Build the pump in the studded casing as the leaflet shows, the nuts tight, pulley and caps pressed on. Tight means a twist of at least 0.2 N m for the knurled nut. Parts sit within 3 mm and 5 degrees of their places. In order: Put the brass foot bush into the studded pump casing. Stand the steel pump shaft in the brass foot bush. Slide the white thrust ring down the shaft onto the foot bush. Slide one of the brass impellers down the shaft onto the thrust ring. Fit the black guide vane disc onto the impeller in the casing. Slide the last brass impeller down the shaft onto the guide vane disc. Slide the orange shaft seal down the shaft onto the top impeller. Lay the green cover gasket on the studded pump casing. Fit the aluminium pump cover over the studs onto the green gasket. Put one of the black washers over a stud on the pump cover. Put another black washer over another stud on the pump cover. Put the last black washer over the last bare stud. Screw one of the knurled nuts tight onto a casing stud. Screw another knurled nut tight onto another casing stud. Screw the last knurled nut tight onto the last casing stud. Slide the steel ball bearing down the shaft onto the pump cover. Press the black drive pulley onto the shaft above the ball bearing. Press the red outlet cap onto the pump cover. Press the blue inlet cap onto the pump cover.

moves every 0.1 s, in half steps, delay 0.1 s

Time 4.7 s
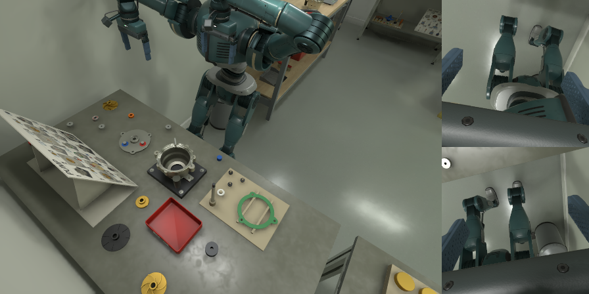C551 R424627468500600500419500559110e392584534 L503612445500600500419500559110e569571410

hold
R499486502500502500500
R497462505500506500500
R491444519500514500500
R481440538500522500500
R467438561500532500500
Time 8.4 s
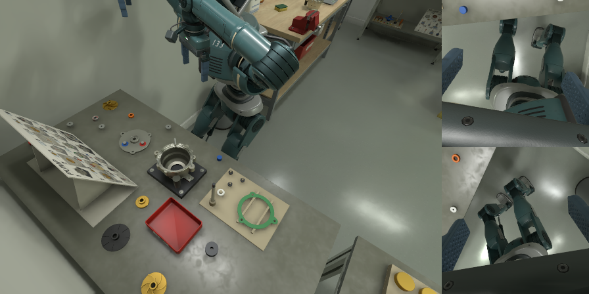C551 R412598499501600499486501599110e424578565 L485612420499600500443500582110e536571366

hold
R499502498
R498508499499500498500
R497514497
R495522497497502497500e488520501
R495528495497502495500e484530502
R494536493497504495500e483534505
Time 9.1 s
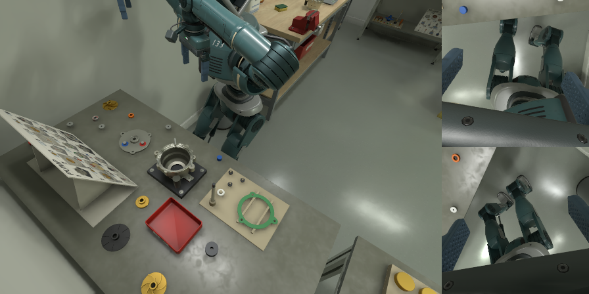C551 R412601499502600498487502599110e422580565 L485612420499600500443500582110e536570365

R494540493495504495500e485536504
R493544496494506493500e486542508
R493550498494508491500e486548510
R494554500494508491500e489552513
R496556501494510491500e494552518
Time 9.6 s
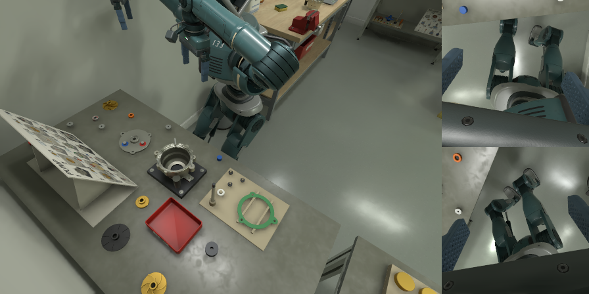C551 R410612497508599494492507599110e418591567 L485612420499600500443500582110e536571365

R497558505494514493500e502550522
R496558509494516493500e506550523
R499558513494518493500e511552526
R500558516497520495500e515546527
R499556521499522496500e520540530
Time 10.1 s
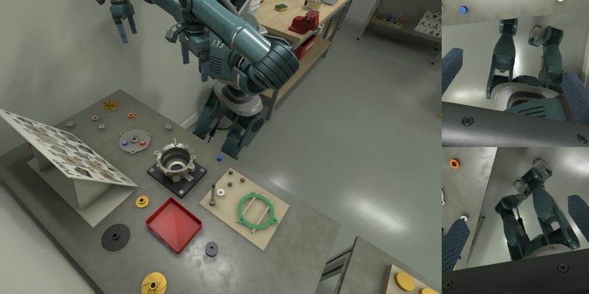C551 R409629499513598486507513599110e420607574 L485612420499600500443500582110e536571365

R500554525499522498500e525534533
R503552528501522498500e530526533
R504546530504522499500e534516532
R504542532504522501500
R505538534507522502500
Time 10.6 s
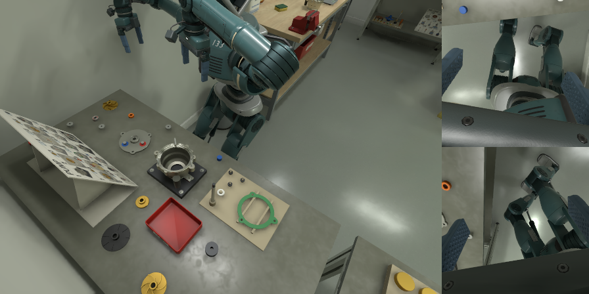C551 R410642506512598485527511596110e428613582 L485612420499600500443500582110e536571365

R505534534507520504500e534502526
R505530534510518506500e533490524 Le501496502
R506526531510516506500e534484520
R507524533512516505500e532480518
R506518529512512505500e527478516
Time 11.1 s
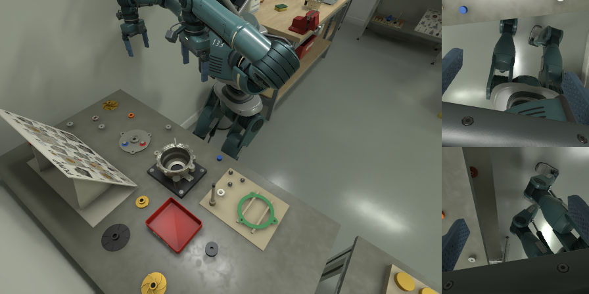C551 R411650515506599491542506590110e436611588 L485612420499600500443500582110e536570366

R504512524510510506500e520484511
R504512522507508504500e519484507
R503508518507506504500e514482505
R504506514507504502500
R502504508505502503500
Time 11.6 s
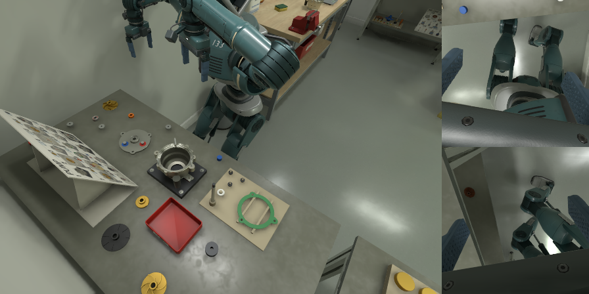C551 R412653520501600498549501587110e440607590 L485612420499600500443500582110e536570366

R500502506502502501500
hold
hold
hold
L499478496500490500460
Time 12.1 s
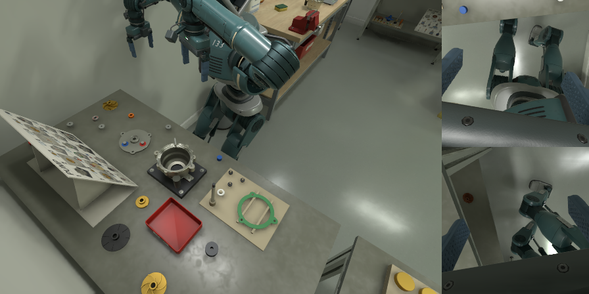C551 R412653522500600500550500586110e441606591 L485612420499600500443500582110e536570366

L495462489500480500460
L484476471500468500460
L471506448500456500460
L459530424500434500460
L453544411500416500460e513520486
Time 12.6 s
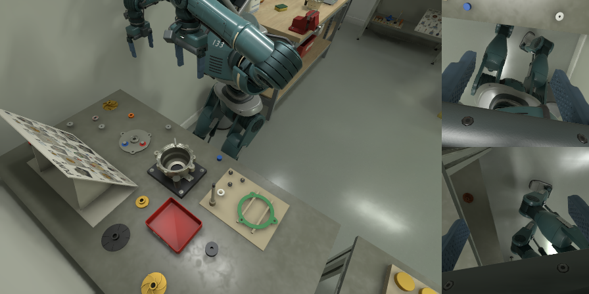C551 R412653522500600500550500587110e441606591 L479610409500600500418500557074e538572364

L452546413500406500464e510516489
L455542417500404500500e504512493
L456542421500404500500e498510494
L459540424498404501500e493508496
L459540426498404501500e489506497
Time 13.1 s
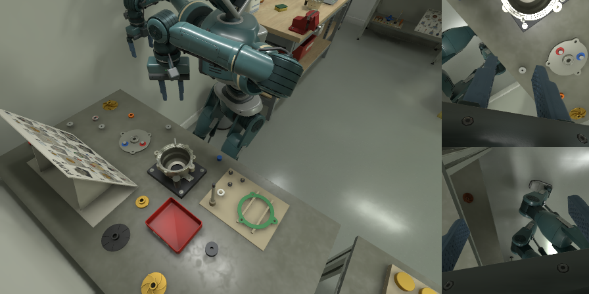C551 R412653522500600500550500586110e441606591 L468621387500600500403500475038e539575362

L461538430500404500500e485506498
L461538430500404500500e481506499
L460538428498404501500e475506500
L459538426498404501500e471506501
L457540425500404500500e465508501
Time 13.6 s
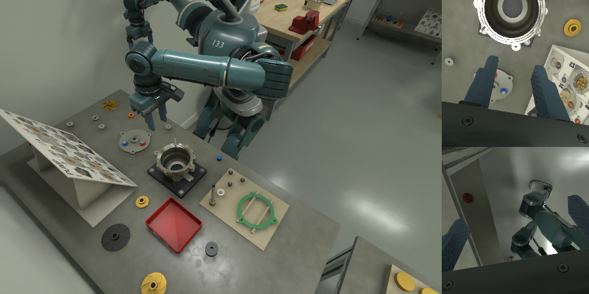C551 R413654522500600500550500587110e441606591 L458631368500600500457500410038e533577362

L456542421500404500500e459510501
L455544419498404501500e454522498
L451546412498406501500e445536496
L451552412500412500500e437544498
L461560430500426500500
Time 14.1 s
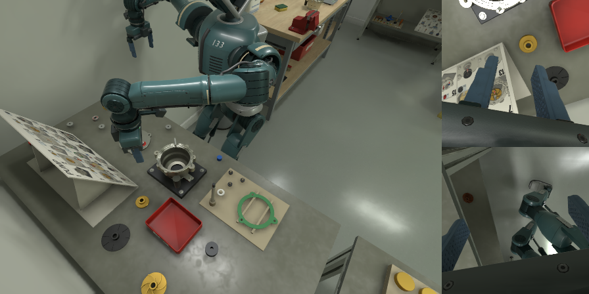C551 R413653522500600500550500587110e441606591 L448642348500600500533500405038e523581362

L474574455498444501500e465544495
R502500499 L486596479498468501500e482556486
L494620493e490560484
L499632498500498500500
L500628500
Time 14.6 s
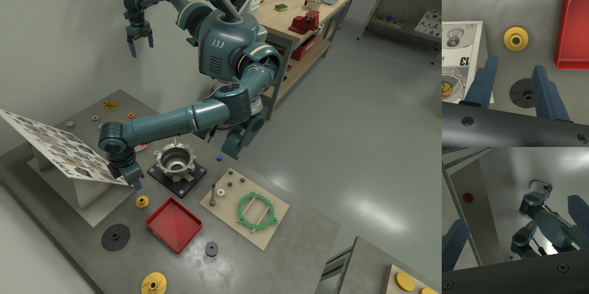C551 R413653522500600500550500586110e441606591 L443670340501600500563500422038e514598359

L500608500
L500580500
L500542500
hold
L500500500
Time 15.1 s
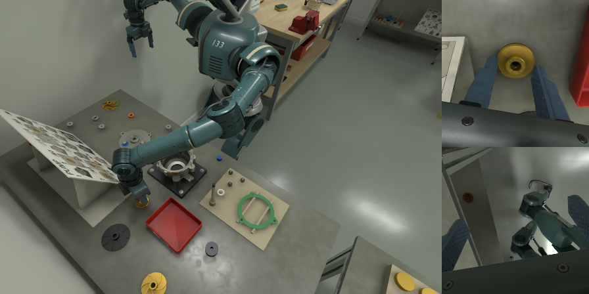C551 R413654522500600500550500587110e441606591 L443688340500600500563500422038e511607359

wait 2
L499504498
L498506499
L497510497
L497510497
L498510499
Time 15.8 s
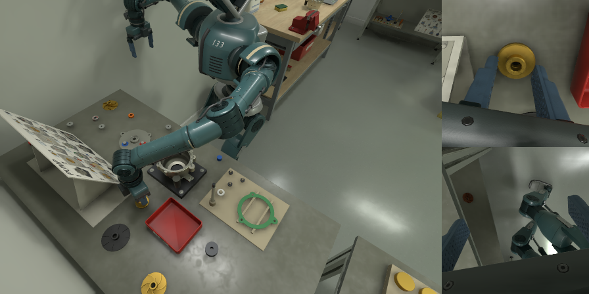C551 R413654522500600500550500586110e441606591 L443689339500600500563500422038e511608359

L498510501
L500512500498500501500
L500512500
L502512499
L500512500
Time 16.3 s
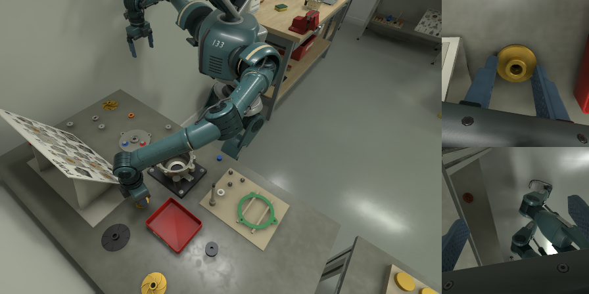C551 R413654522500600500550500586110e441606591 L442692339500600500563500422038e510609359

hold
hold
hold
L500500500500500500462
hold
hold
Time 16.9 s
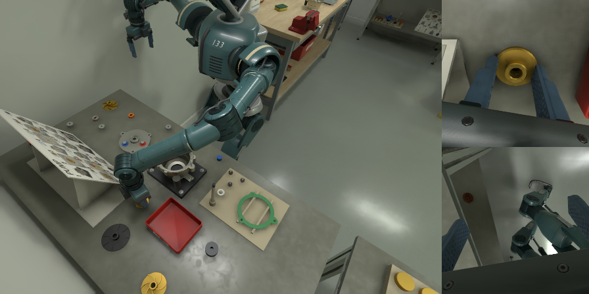C551 R413654522500600500550500586110e441606591 L442694339500600500563500422037e510610359

hold
hold
hold
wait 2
L500470500
L500436500
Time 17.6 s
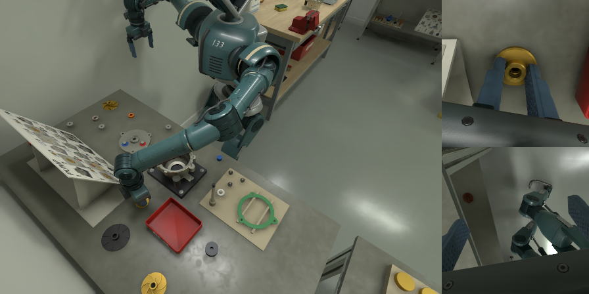C551 R413654522500600500550500586110e441606591 L443692339500600500563499422023e510609359

L500398500
L501380502e517442502
L500368500e516438506
L500370500e509442510
L503384503502506499500e509448512
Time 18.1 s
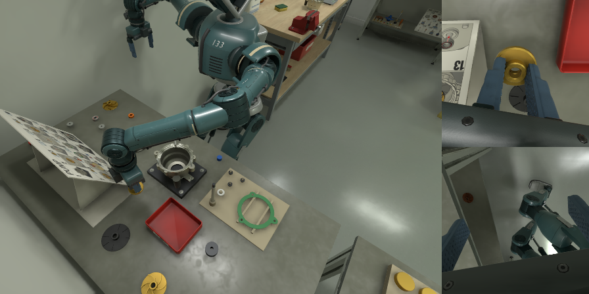C551 R413654522500600500550500586110e441606591 L443665339500600499563500422023e514598359

L506406509502516499500
L518442522500526500500
L534480541500538500500
R500500500 L554508562500558500500
L567520579501578502500
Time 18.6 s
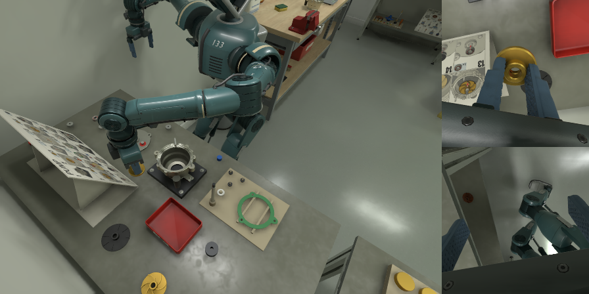C551 R413654522500600500550500587110e441606591 L449649347500600500537500407023e524588359

L573526588501590502500
L573528588500590500500e567510486
L567530581502580499500e554508492
L558534571502568499500
L540542549502550499500
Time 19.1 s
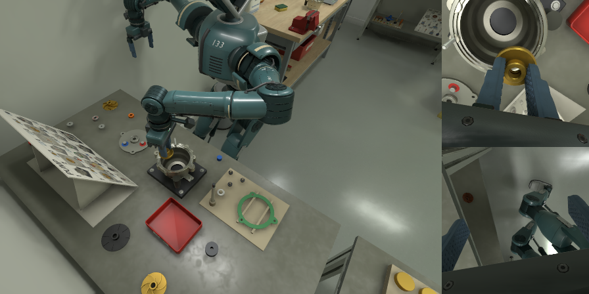C551 R413654522500600500550500586110e441606591 L467657369499600500465500406023e541590355

L521546525500534500500
L508532508499516498500
hold
hold
hold
L499518498
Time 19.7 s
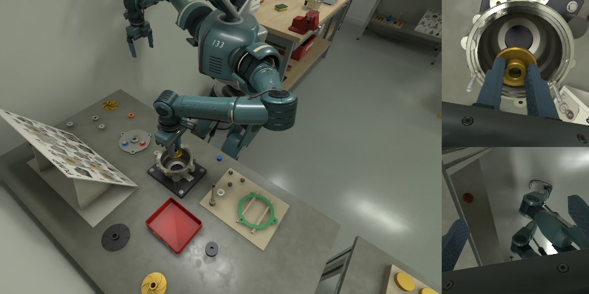C551 R413654522500600500550500586110e441606591 L470663373500600500450500413023e542593354

L497538497
L499554496
L499556496
L499558496
L499558496
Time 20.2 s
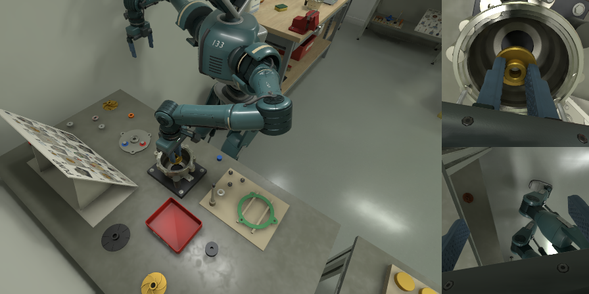C551 R413654522500600500550500586110e441606591 L470675372500600500451500413023e539598353

L499550496e487516497
L499538498e489508499
L498520501
L500506500
hold
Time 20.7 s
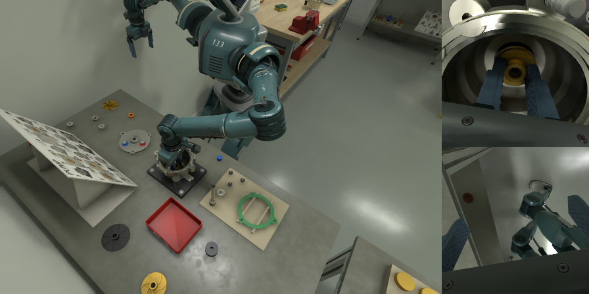C551 R413654522500600500550500586110e441606591 L469685371500600500450500413023e537600353

hold
hold
L500502500
L500508500e501514498
L500512500e503518497
L500510500e503518497
